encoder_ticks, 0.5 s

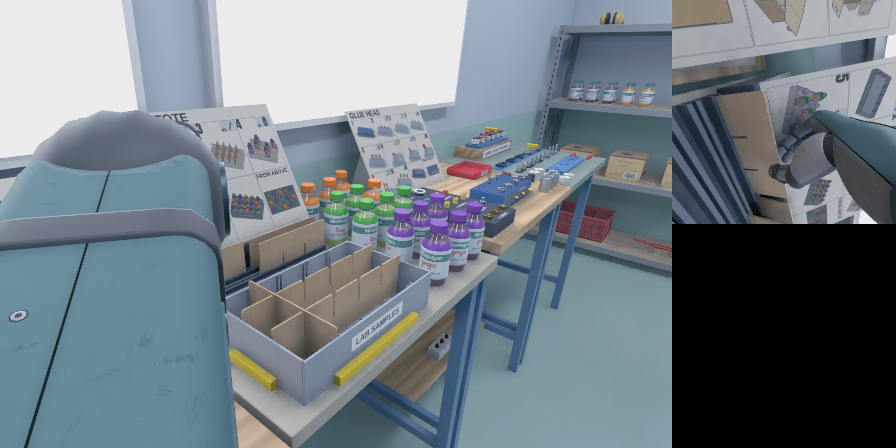R joints 82 68 46 12 -49, 160 -831 63, -40 -48 -79, 71 -70 7, 13, tips 15 33 124, 21 60 125, 4 61 125. Torso joints 610. Base. Camera 35 -103 412, -16 -91 -37, -99 16 3
2982,2816,2575,2186,1485,13,15,33,124,21,60,125,4,61,125,610,0,0,2048

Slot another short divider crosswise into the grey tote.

2983,2817,2587,2174,1484,13,15,33,124,21,61,125,4,61,125,610,0,0,2048
